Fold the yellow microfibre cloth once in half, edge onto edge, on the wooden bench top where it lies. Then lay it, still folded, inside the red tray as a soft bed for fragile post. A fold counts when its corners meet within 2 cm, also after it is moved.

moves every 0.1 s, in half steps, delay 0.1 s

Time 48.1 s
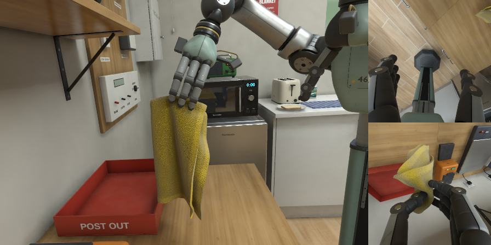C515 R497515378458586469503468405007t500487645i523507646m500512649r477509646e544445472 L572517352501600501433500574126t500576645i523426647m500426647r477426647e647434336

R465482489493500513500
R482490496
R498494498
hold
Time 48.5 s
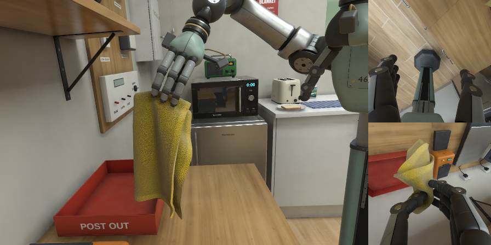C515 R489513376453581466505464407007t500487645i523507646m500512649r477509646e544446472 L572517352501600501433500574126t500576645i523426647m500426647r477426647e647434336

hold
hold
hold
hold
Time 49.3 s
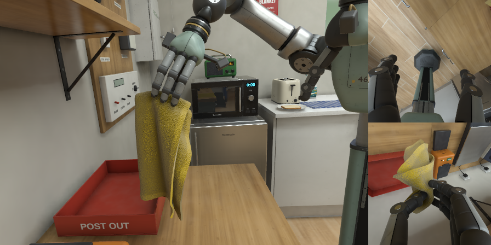C515 R490512376453581466505464407007t500487645i523507646m500512649r477509646e544446472 L572517352501600501433500574126t500576645i523426647m500426647r477426647e647434336

hold
hold
hold
hold
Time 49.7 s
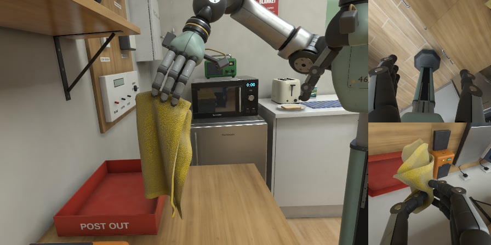C515 R490512376453581466505464407007t500487645i523507646m500512649r477509646e544446472 L572517352501600501433500574126t500576645i523426647m500426647r477426647e647434336

hold
hold
hold
hold
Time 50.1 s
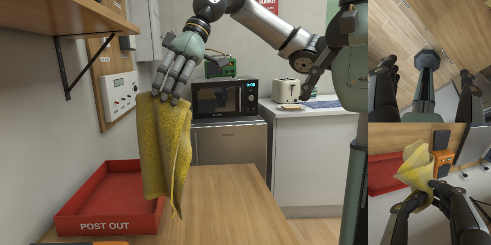C515 R490512376453581466505464407007t500487645i523507646m500512649r477509646e544446472 L572517352501600501433500574126t500576645i523426647m500426647r477426647e647434336

hold
hold
hold
hold
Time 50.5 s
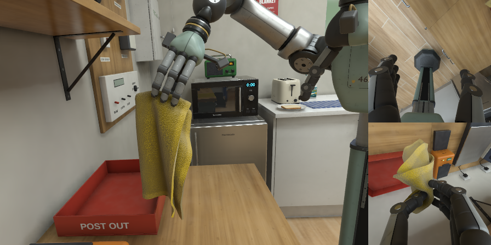C515 R490512376453581466505464407007t500487645i523507646m500512649r477509646e544446472 L572517352501600501433500574126t500576645i523426647m500426647r477426647e647434336

hold
hold
hold
hold
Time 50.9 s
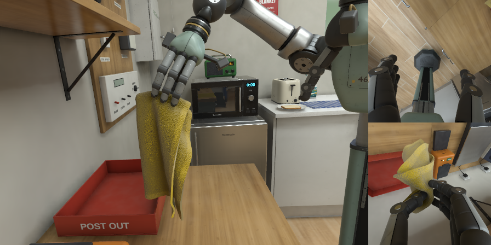C515 R490512376453581466505464407007t500487645i523507646m500512649r477509646e544446472 L572517352501600501433500574126t500576645i523426647m500426647r477426647e647434336

hold
hold
hold
hold
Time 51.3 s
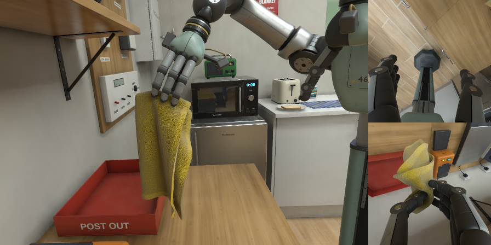C515 R490512376453581466505464407007t500487645i523507646m500512649r477509646e544446472 L572517352501600501433500574126t500576645i523426647m500426647r477426647e647434336

hold
hold
hold
hold
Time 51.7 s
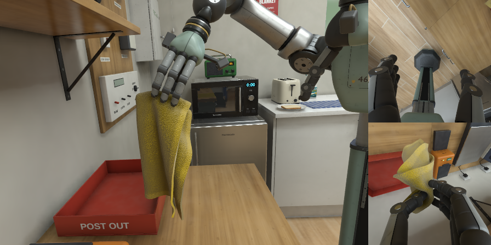C515 R490512376453581466505464407007t500487645i523507646m500512649r477509646e544446472 L572517352501600501433500574126t500576645i523426647m500426647r477426647e647434336

hold
hold
hold
hold
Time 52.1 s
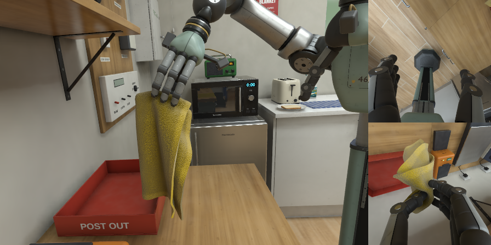C515 R490512376453581466505464407007t500487645i523507646m500512649r477509646e544446472 L572517352501600501433500574126t500576645i523426647m500426647r477426647e647434336

hold
hold
R478498502499500506500
R450498503499502510500
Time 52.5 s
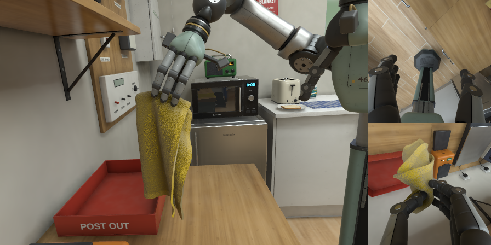C515 R489512376452581466505464407007t500487645i523507646m500512649r477509646e544446472 L572517352501600501433500574126t500576645i523426647m500426647r477426647e647434336

R436498504499502510500
R428498505497502512500
R426498505497502514500
R424496505497502516500
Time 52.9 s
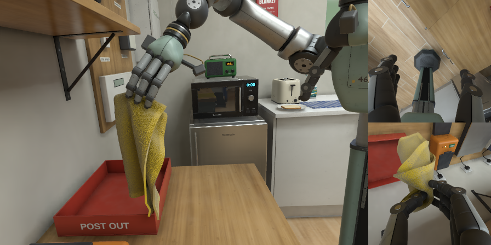C515 R473512377445576466507463407007t500487645i523507646m500512649r477509646e542448470 L572517352501600501433500574126t500576645i523426647m500426647r477426647e647434336

R428498505497502516500
R430502502497502514500
R436518504501500508500
R446536503504500502500
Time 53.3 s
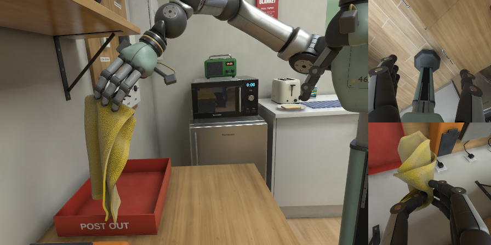C515 R456513378437570466509463408007t500487645i523507646m500512649r477509646e540451467 L572517352501600501433500574126t500576645i523426647m500426647r477426647e647434336

R468556503505502493500
R490570505507500487500
R503572516509500485500
R507566530509500485500
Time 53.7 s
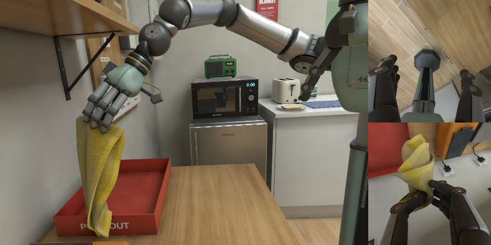C515 R450527379442575469507467406008t500487645i523507646m500512649r477509646e536457461 L572517352501600501433500574126t500576645i523426647m500426647r477426647e647434336

R506560540510500483500
R504558548512502483500
R505558552512502483500
R507556552510502483500
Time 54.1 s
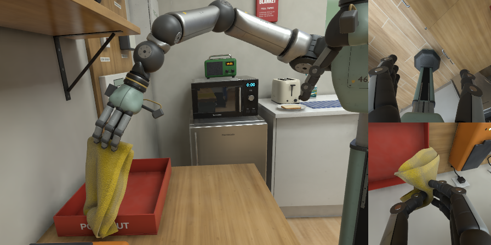C515 R450541388452585477502475403008t500486645i523507646m500512649r477509646e534461460 L572516352501600501433500574126t500576645i523426647m500426647r477426647e647434336

R507552552510500483500
R505554554513500485500
R505554556511502485500
R505554556511502485500m500494498
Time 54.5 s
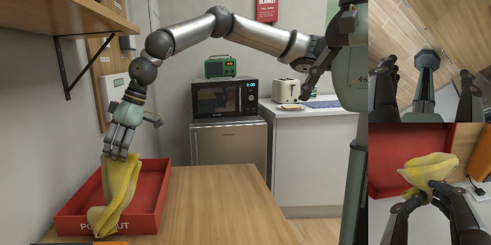C515 R451554399463591484499483401008t500486646i523507646m500512648r477509646e532466460 L572517352501600501433500574126t500576645i523426647m500426647r477426647e647434336

R505550556509500487500t500504499
R505550556507500489500
R505548558505502493500
R505548560506502495500t500504499i500500501r500501501
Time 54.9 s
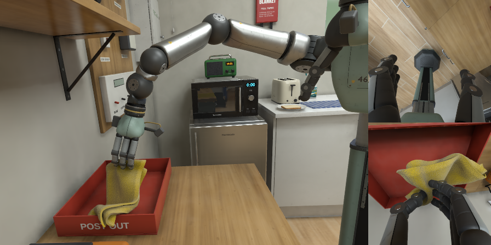C515 R451567412472595490497489401008t500486646i523507646m500511648r477509646e530471461 L572517352501600501433500574126t500576645i523426647m500426647r477426647e647434336

R508548564506500495500m500495498
R507546560
R506546562504500498500r500499500
R505546560504500496500m500494498
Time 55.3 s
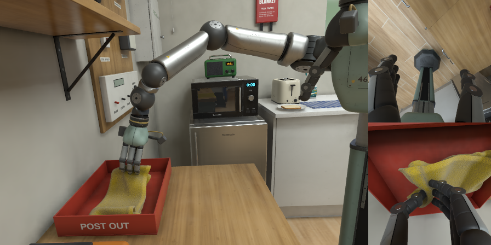C515 R452578425474596493497492400008t500486646i523507647m500511648r477510647e529475468 L572517352501600501433500574126t500576645i523426647m500426647r477426647e647434336

R507540554504500496500
R506534548
R506528540504500498500
R505520530e498510496
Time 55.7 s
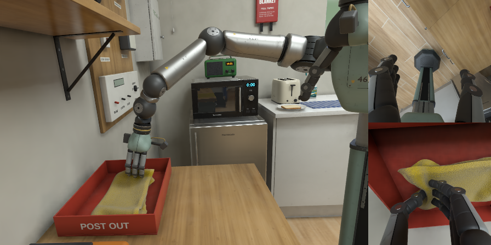C515 R452587437477597496497495400008t500485646i523507647m500511648r477509647e528480472 L572517352501600501433500574126t500576645i523426647m500426647r477426647e647434336

R503508514e499502494
Re499502494
hold
hold
R504484498500500502500
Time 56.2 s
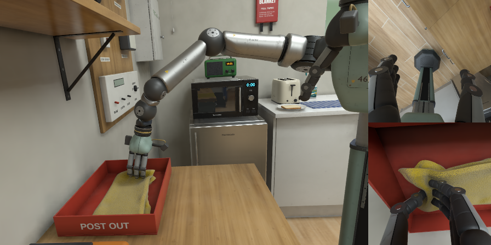C515 R452589440477597496497496400008t500485646i523507647m500511648r477509647e528480473 L572517352501600501433500574126t500576645i523426647m500426647r477426647e647434336

R505470493500500504500
R507462491501500506500
R507462489501500508500
R507464487501500506500
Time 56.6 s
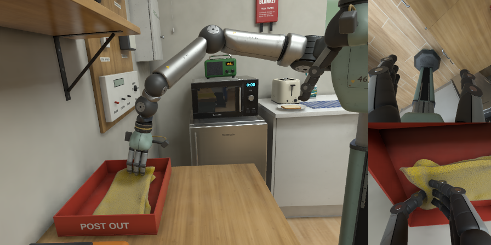C515 R452585439475597497497496400008t500485646i523507647m500511648r477509647e529477474 L572517352501600501433500574126t500576645i523426647m500426647r477426647e647434336

R503472486501500506500
R499496486
R499520486
R497528484
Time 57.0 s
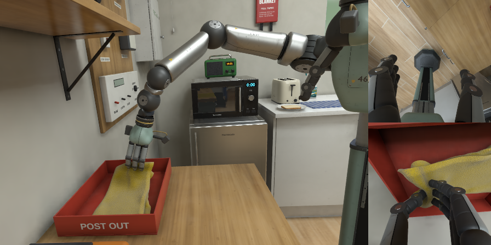C515 R453580436471596497497496400008t500485646i523507647m500511648r477509647e530474475 L572516352501600501433500574126t500576645i523426647m500426647r477426647e647434336

R494526480
R494526478
R492524477e495510446
R492522479e501492426
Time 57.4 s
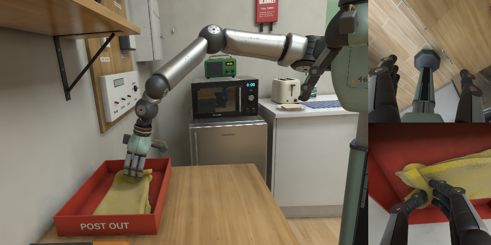C515 R451587432471596497497496400008t500485646i523507647m500511648r477509647e528479469 L572517352501600501433500574126t500576645i523426647m500426647r477426647e647434336

R494516480500500502500e505488417
R499508490e505494445
Re502502478
hold
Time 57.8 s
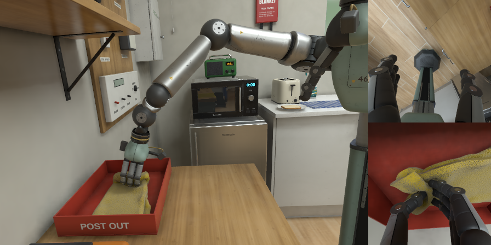C515 R449590428471596498497496400008t500486646i523507647m500511648r477509647e529476455 L572517352501600501433500574126t500576645i523426647m500426647r477426647e647434336

hold
hold
R504502500
R504496504500500498500
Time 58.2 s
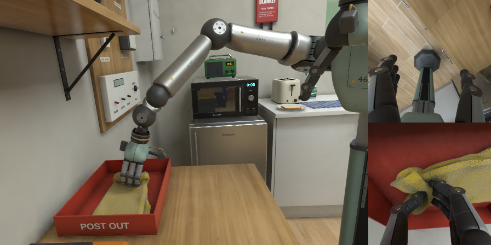C515 R449591428471596497497496400008t500486646i523507647m500512648r477509647e529476454 L572516352501600501433500574126t500576645i523426647m500426647r477426647e647434336

R505482514499500494500e497502516
R508466523501500490500e498496522
R509456529501500490500
R509454529501500490500
